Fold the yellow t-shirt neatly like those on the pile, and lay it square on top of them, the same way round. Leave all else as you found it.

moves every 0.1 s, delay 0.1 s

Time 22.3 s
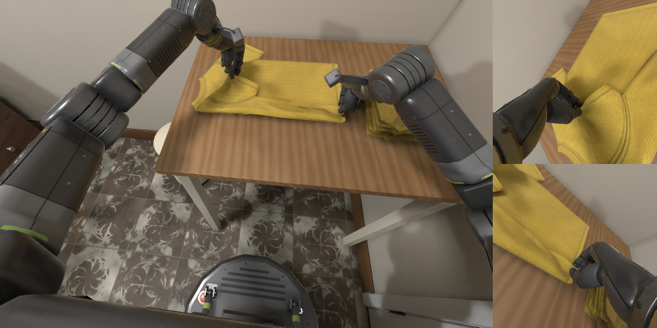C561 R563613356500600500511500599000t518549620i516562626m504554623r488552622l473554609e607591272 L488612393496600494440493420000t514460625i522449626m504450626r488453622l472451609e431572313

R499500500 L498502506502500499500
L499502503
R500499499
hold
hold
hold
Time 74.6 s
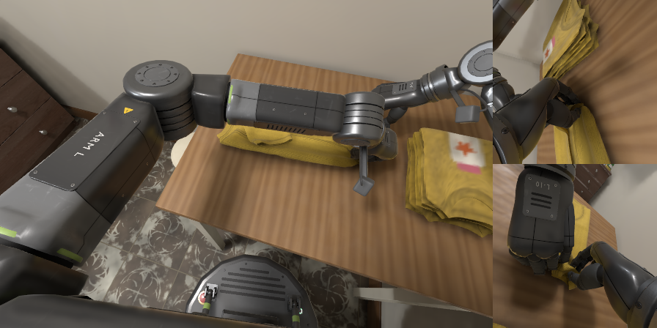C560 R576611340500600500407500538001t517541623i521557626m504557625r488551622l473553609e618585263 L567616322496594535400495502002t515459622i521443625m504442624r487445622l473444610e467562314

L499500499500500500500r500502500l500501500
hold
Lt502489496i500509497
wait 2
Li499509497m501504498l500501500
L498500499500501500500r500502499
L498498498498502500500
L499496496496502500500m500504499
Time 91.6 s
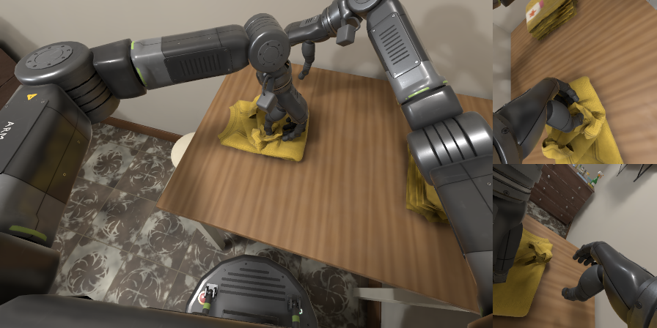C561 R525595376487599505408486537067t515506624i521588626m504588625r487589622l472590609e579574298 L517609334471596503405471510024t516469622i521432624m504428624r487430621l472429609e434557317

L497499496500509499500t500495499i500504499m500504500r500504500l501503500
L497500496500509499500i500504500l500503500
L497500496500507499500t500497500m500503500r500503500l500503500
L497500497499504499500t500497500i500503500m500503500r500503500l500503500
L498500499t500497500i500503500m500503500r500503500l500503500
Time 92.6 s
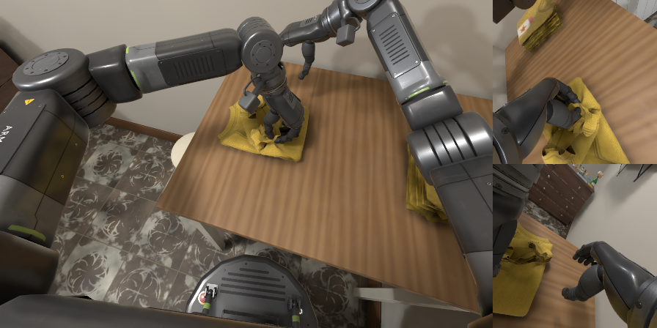C561 R525595376487599505408486537067t515506624i521588626m504588625r487589622l472590609e579574298 L515610333475596507407474525003t516458621i521442624m504438624r487440622l472438609e432559316

Lm500502500
L498500499t500497499r500502500
Lt500496499i500503499m500502499l500501500
Lm500502500
Ll500501500
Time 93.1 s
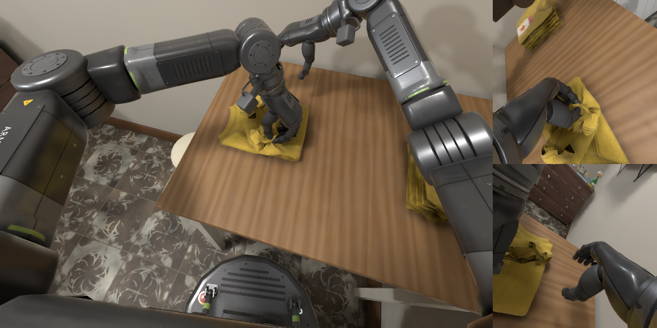C561 R525595376487599505408486537067t515506624i521588626m504588625r487589622l472590609e579574298 L514610333475597507407474525001t516457621i521443624m504440624r487443622l472441609e431559316

Lt500496499i499504499r500501500
Ll500501500
Lm500502500
Lt500495499i500505499r500501500l500501500
hold
Li500506498m500502499r500502500l500502500
Lt500494498m500503499
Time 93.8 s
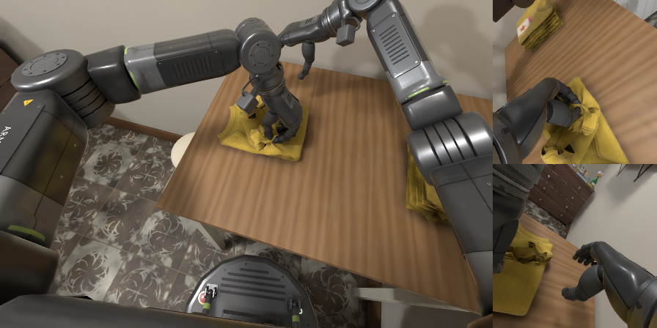C561 R525595376487599505408486537067t515506624i521588626m504588625r487589622l472590609e579574298 L514610333475596507407474525000t516457622i521443625m504442624r487445622l472443609e431559316

Lr500502500
Li500506498
hold
L499498500l500501500
L498495500500500499500t501493497i499507498
L496490500499500497500
L494488501499501495500
L493487501499501494500
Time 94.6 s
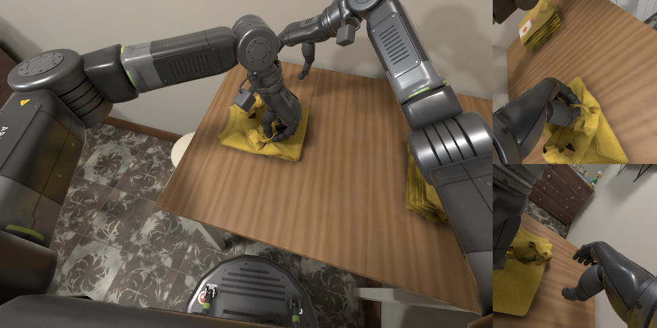C561 R525595376487599505408486537067t515506624i521588626m504588625r487589622l472590609e579574298 L514608333477597506406476525000t516457622i521443625m504444624r487447622l472445609e429559316

L491490501498500493500
L489492502497499491500
L487495502497500490500
L486495503497500490500
L485496503497500489500
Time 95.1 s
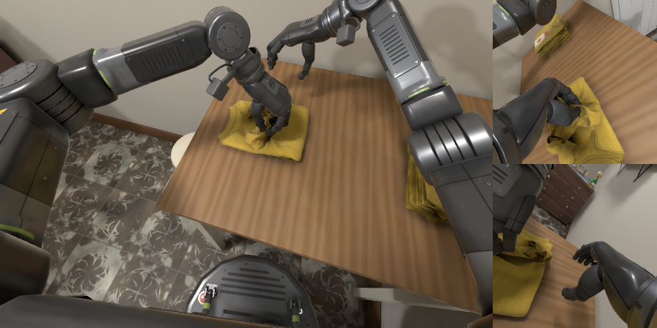C561 R525595376487599505408486537067t515506624i521588626m504588625r487589622l472590609e579574298 L509604334492600503404491526000t516457622i520443625m504444624r487447622l472445609e420562313

L484497503497500489500
L484499503497500489500
L486500503497500490500e482510490
L486502503497500491500e485509490
L486504502497500491500e486511489
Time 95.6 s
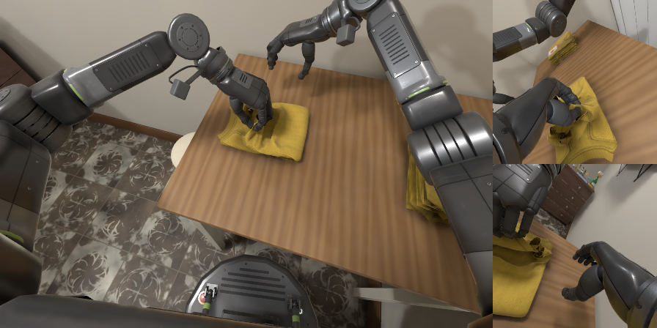C561 R525595376487599505408486537067t515506624i521588626m504588625r487589622l472590609e580574298 L502603336512599497404512526000t516457622i520443625m504444624r487447622l472445609e409568307

L487505502498500491500
L489506502498500493500
L490505502498500494500
L492505501498500495500
L495503500499500497500
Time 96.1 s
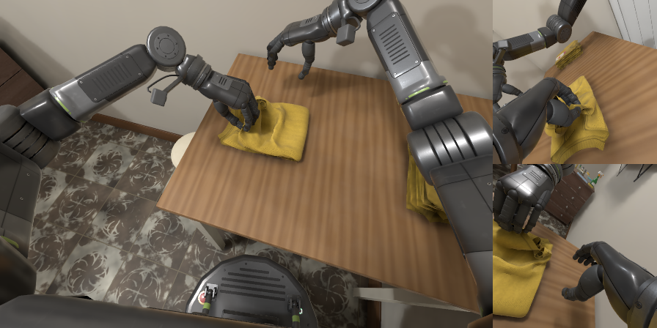C561 R525595376487599505408486537067t515506624i521588626m504588625r487589622l472590609e580574298 L496606338527596493407528525000t516457622i520443625m504444624r487447622l472445609e402573302

hold
hold
hold
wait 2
L502499498
hold
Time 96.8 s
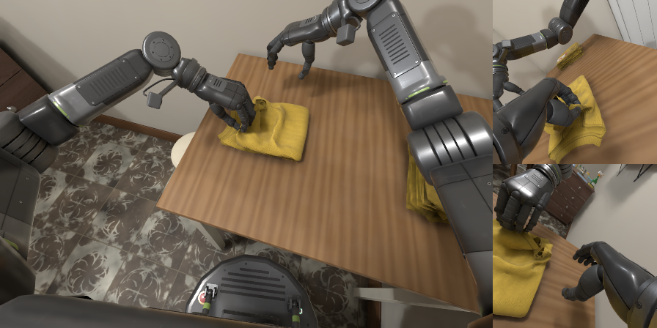C561 R525595376487599505408486537067t515506624i521588626m504588625r487589622l472590609e580574298 L494607338529595492408530525000t516457622i520443625m504444624r487447622l472445609e401575300

hold
hold
R496499496 L499499500500500499500
R491499494501500501500 L497500500
R488500492 L496500500499500498500
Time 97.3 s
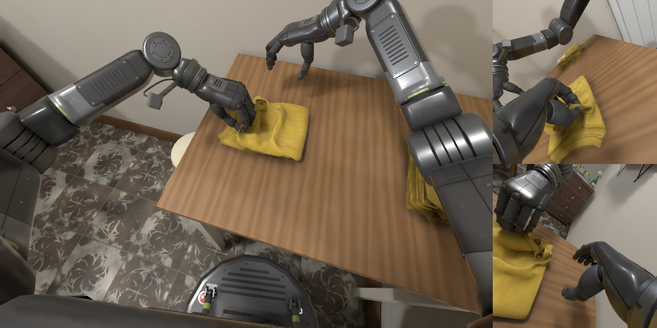C561 R524595375487599505408486537067t515506624i521588626m504588625r487589622l472590609e579574298 L494607338530595492408531525000t516457622i520443625m504444624r487447622l472445609e401575300

R487501492 L496500499499500498500
R486502491501501501500 L496501499500500498500
R486502490 L495501500500500497500
R487503490500500501500e501505498 L495501500499500497500
R487504491 L495502500499500498500
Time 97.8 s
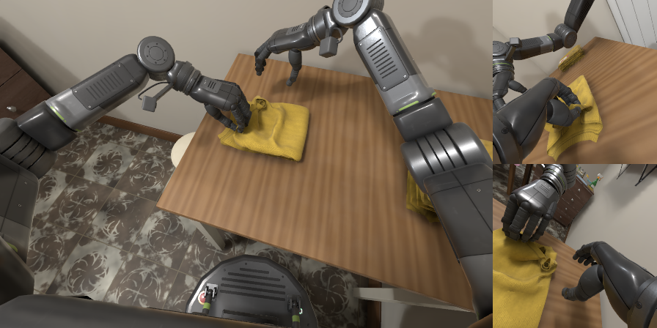C561 R516596371486599507409484538067t515506624i521588626m504588625r487589622l472590609e579579297 L492608338534593491410536525000t516457622i520443625m504444624r487447622l472445609e400577299

R489505491501500501500 L495502500499500498500
R490507490501500502500 L495502501499500498500
R491511490 L495502501500500498500
R492514491 L496502500500500498500
R495514493 L496503500500500498500t501493498
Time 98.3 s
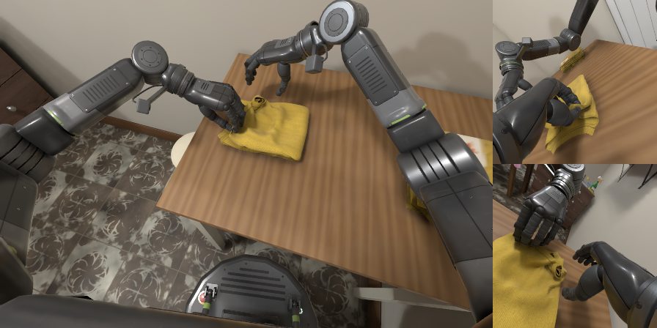C561 R510601366484598507409482538067t515506624i521588626m504588625r487589622l472590609e580583295 L489609339538592490411540524000t516457622i520443625m504444624r487447622l472445609e398578297

R498513496 L496503500499500498500
R500512498 L497502500
R500510499 L498501500500500499500i500507498m500502500r500501500
R501506499 L499500499l500501500
Lt501492497
